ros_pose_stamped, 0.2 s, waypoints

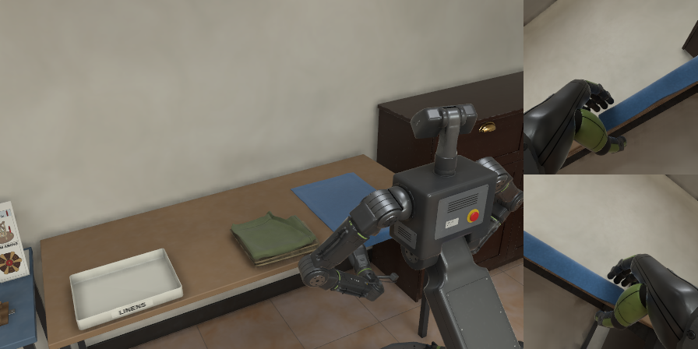R 337 -196 -15, 93 16 -33, 33 5 94, 59, tips 15 9 124, 21 84 126, 4 82 125, -12 85 122, -27 87 109. L 341 113 -15, 93 -17 -33, -32 6 -94, 60, tips 15 -9 124, 21 -85 125, 4 -84 126, -12 -85 122, -27 -87 109. Base. Camera -1016 1054 1166, 82 -34 -45, -42 -91 -6
right_pose: {position: {x: 0.3367, y: -0.1955, z: -0.0154}, orientation: {x: 0.526, y: 0.623, z: 0.444, w: 0.372}}
right_gripper: {position: 0.0591}
right_thumb: {thumb_x: 0.0146, thumb_y: 0.0090, thumb_z: 0.1242}
right_index: {index_x: 0.0210, index_y: 0.0840, index_z: 0.1259}
right_middle: {middle_x: 0.0045, middle_y: 0.0822, middle_z: 0.1246}
right_ring: {ring_x: -0.0124, ring_y: 0.0848, ring_z: 0.1217}
right_little: {little_x: -0.0275, little_y: 0.0869, little_z: 0.1090}
left_pose: {position: {x: 0.3413, y: 0.1126, z: -0.0147}, orientation: {x: -0.521, y: 0.627, z: -0.447, w: 0.370}}
left_gripper: {position: 0.0599}
left_thumb: {thumb_x: 0.0151, thumb_y: -0.0092, thumb_z: 0.1241}
left_index: {index_x: 0.0212, index_y: -0.0846, index_z: 0.1250}
left_middle: {middle_x: 0.0041, middle_y: -0.0837, middle_z: 0.1260}
left_ring: {ring_x: -0.0124, ring_y: -0.0851, ring_z: 0.1218}
left_little: {little_x: -0.0273, little_y: -0.0867, little_z: 0.1091}
base: {forward: 0.0000, left: 0.0000, turn_left: 0.000}

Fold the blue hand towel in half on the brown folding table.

right_pose: {position: {x: 0.3426, y: -0.1935, z: 0.0011}, orientation: {x: 0.524, y: 0.618, z: 0.446, w: 0.380}}
right_gripper: {position: 0.0595}
right_thumb: {thumb_x: 0.0148, thumb_y: 0.0097, thumb_z: 0.1239}
right_index: {index_x: 0.0211, index_y: 0.0838, index_z: 0.1259}
right_middle: {middle_x: 0.0045, middle_y: 0.0842, middle_z: 0.1246}
right_ring: {ring_x: -0.0124, ring_y: 0.0849, ring_z: 0.1217}
left_pose: {position: {x: 0.3453, y: 0.1102, z: 0.0019}, orientation: {x: -0.517, y: 0.622, z: -0.453, w: 0.375}}
left_gripper: {position: 0.0597}
left_thumb: {thumb_x: 0.0153, thumb_y: -0.0097, thumb_z: 0.1240}
left_index: {index_x: 0.0213, index_y: -0.0844, index_z: 0.1250}
left_middle: {middle_x: 0.0041, middle_y: -0.0839, middle_z: 0.1250}
left_ring: {ring_x: -0.0124, ring_y: -0.0852, ring_z: 0.1218}
base: {forward: 0.0001, left: 0.0000, turn_left: 0.000}
